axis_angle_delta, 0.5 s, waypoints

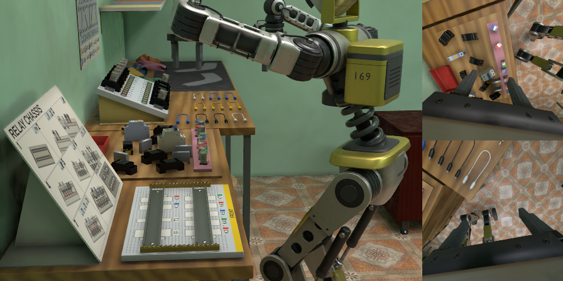R 385 -242 204, 0 0 -100, 0 -100 0, 110. L 449 182 258, 0 0 -100, -99 -17 0, 67. Base. Camera -592 1539 515, 55 -79 -28, -82 -57 -1

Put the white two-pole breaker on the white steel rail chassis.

right position: 0.0 0.0 0.0
left position: -0.4 3.1 -0.1; rotation: 0.00 0.00 1.00 41.4; gripper: 5.3
base: 0.0 0.0 0.0
